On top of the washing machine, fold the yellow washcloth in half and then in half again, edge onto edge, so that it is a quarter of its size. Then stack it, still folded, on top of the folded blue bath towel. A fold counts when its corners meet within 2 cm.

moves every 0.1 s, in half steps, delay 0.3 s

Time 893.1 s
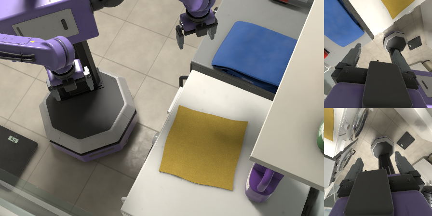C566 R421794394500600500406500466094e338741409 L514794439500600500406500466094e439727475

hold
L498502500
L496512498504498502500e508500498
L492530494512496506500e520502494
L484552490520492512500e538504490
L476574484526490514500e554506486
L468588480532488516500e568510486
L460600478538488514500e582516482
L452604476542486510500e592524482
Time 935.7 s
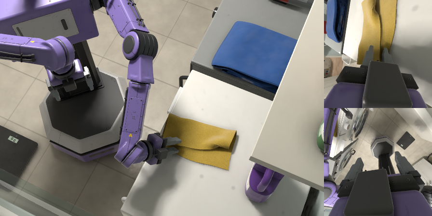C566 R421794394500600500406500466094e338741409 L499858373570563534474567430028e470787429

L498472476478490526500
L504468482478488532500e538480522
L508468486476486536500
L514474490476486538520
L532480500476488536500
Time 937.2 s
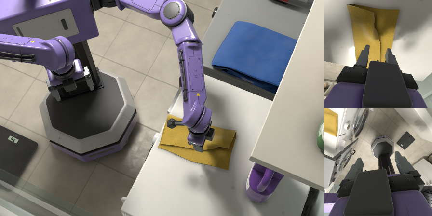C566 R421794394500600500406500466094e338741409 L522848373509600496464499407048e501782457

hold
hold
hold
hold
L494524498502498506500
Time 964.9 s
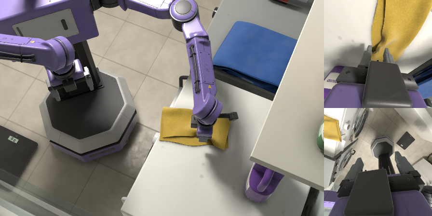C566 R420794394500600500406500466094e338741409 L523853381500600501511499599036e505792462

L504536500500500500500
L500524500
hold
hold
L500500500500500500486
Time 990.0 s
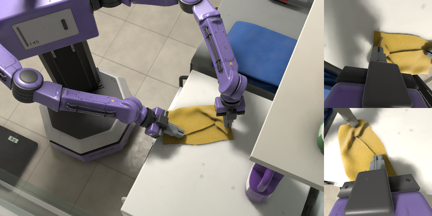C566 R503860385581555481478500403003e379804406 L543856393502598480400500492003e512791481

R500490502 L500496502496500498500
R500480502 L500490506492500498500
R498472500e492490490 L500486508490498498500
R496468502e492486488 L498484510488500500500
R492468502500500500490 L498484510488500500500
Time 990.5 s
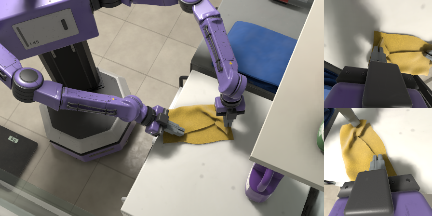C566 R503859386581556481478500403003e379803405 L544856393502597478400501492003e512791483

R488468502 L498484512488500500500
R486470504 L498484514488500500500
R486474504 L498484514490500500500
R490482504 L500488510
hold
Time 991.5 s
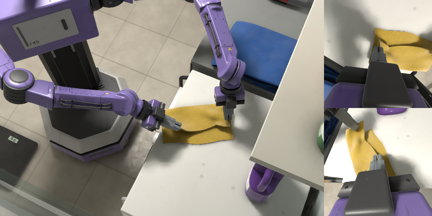C566 R501850387581556482478500402003e375796401 L543851397503594467400500492003e513792494

R466500490502512506500 L498498494
R466502492502512506500 L498498492
R466502490502512506500 L498500494
R468502492502512506500 L500502494502500500500
R470504490502512506500 L500504492504500500500
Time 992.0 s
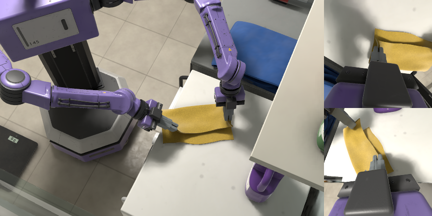C566 R496850386578558478473500404003e372793399 L543851396503594467400500492003e513792493

R472504492502512504500 L500504492506500500500
R480504494
R488502496500504502500
hold
R498500500 L502500502
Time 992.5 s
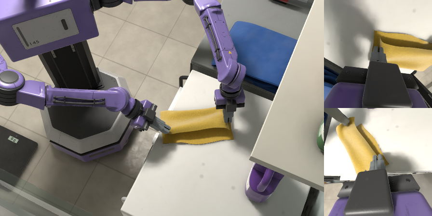C566 R490851384574561472465500406003e369790396 L543851394502595469400500492003e513791490

hold
hold
hold
hold
R498506496 L502508496506500498500
R498514492 L500514490510500498500
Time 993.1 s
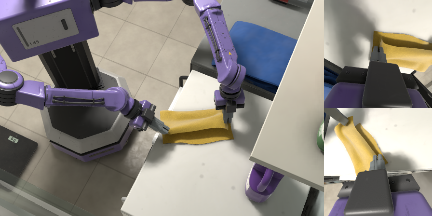C566 R490851384574561472464500407003e369790396 L543852394502595469400500492004e513791489

R498522488 L498520486514500500500
R498524486 L498522486514498500500
R498522490 L500522488514498500500
R500520494 L500520490512500500500e494508460
R500518496 L500518492512500500500
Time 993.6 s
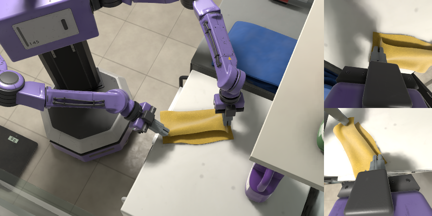C566 R490854382574561472464500407003e370792396 L542855392502597476400500492003e512791483

R500518496 L500516494512500500500
R498512498 L502512496
R498506498
hold
hold
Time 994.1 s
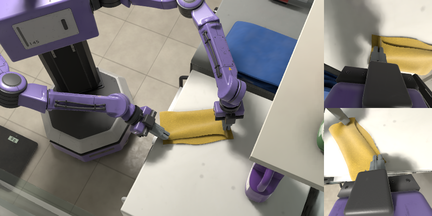C566 R490858381574561472464500407003e370795397 L542859390501599484400500492003e511792476

hold
R498504496 L500502498502500498500
R498506494500500502519 L502504498504500500522
R498506492 L504504498
R498502492 L506502500
R500500492 L504500500
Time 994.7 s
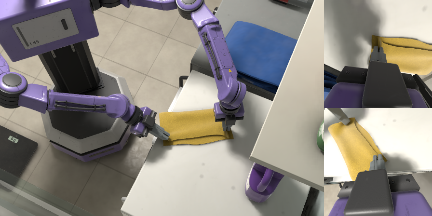C566 R490858381574561472464500407003e370795397 L542859390502599485400500492003e510792475

R500500492 L506500500
R500500492 L506500500
R498498492 L506498500
R498494488 L508488500
R496488482500500498538 L510476502500500498534
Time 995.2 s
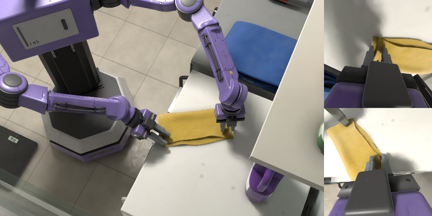C566 R490859379573562472465500407022e371795397 L544860390501599486400500492025e510792473

R494484480 L508466502
R490480480500502500500 L502464502
R480466482502502506500e484474490 L488466504504500500500
R468452484504504512500e476462486 L474466504506502502500
R456440484508506516500e472446486 L458466506508502502500
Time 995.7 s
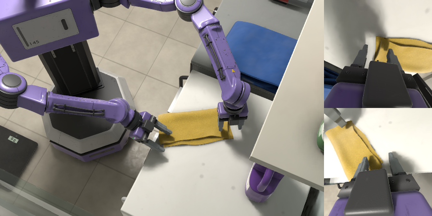C566 R489857375574561472464500407060e369794396 L546855390502599486400501492059e510791474

R450434488508508518534e468442488 L448464506508502500520
R448430488508508518500e468438492 L442468510508502500500
R444430494508510518500e466438494 L444472512508502500500
R438430504514516520500 L452482510
R428432516520524522500 L464492508504502502500
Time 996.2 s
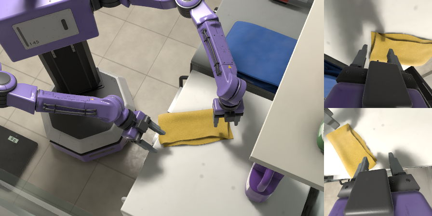C566 R481846372566569471460500408086e363783393 L538848391502600491400501493076e510787476

R420432526524530524500 L472498508504502502500
R418434532524532524500 L476502508
R416434534524532524500 L474502508504500500500
R416434534526532524500 L474504510
R414434536526534524500 L474504510504500500500
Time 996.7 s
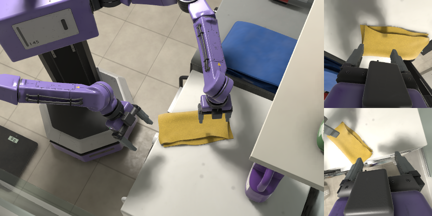C566 R466831374551581472447504416094e355769394 L529845393501600495400501494079e510785478

R414434536526534524500 L474506510
R416432538524534524500 L474506510504502502500
R416432538524532524500 L474508510
R416432538526532524500 L474506510
R414432538526534524500 L474506510502500500500
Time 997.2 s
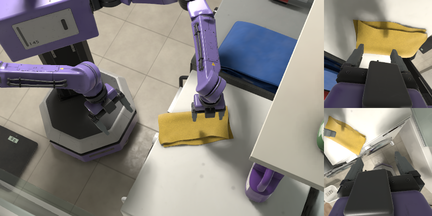C566 R448816382530593478427508433094e347757397 L524846395501600497400501494079e511785480

R416432538526534524500 L474506510504500500500e502506506
R418434538524532524500 L476506510
R430442534522528520500 L480506508
R444452526518522516500 L484504506502502500500
R464470516512514510500 L490504504
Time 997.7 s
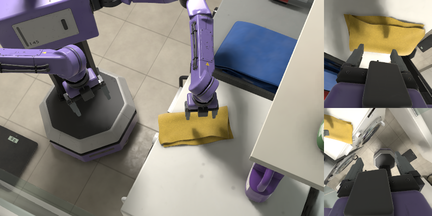C566 R430801390510599491411504454094e340748402 L518848397501600499400501495079e511786481

R482486508506508506500 L494502502
hold
R500500500
hold
L500498500500504500500
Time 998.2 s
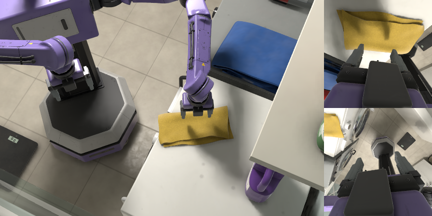C566 R420793394500600500406500466094e337745404 L515849398501600500400501495079e511786482

L500498500500526500500
L500500500500556500500
L500500500500590500500
L500500500502614500500e502514500
L500500500502628500500
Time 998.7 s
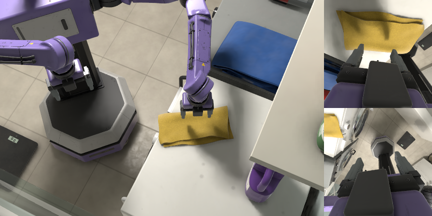C566 R420793394500600500406500466094e337745404 L515848398501600500400501504079e511786482

L500500500502634500500
L500500500500636502500
L498500500500636502500e502516502
L500500500500634502500
L498500500500634500500
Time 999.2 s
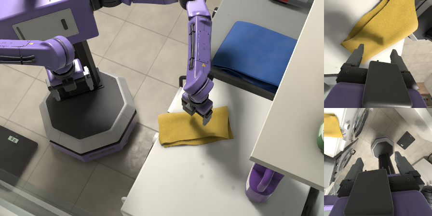C566 R420793394500600500406500466094e337745404 L516849398501600501448500586079e512788482

L500498500500634500500
L498500500500636500500e502516500
L500500500500634500500
L502502500500630500500
L506510494500604500500
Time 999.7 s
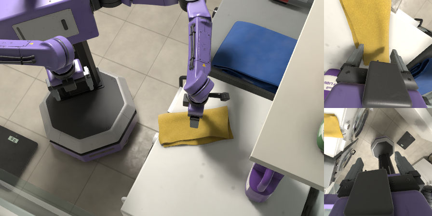C566 R420793394500600500406500466094e337745404 L515849398500600500537500593079e512791482

L508520488500574500500
L510528482500550500500
L512530482500542500500
L512530484500540500500
L510532486500538500500e498520484
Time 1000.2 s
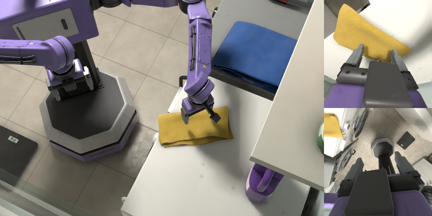C566 R420793394500600500406500466094e337745404 L517852397501600500594499534079e512794480

L508532490500526500500
L506534494
L504534496
L502534498
L504524500498488500500
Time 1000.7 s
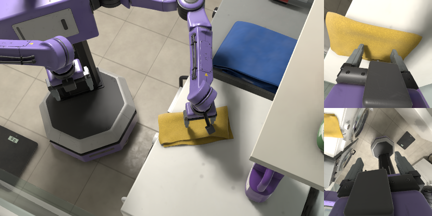C566 R420793394500600500406500466094e337745404 L519858394500600501599500511079e511797477

L508512502498476500500
L516504502500464500500
L522504502500458500500
L526506500500454500500
L526506502500452500500
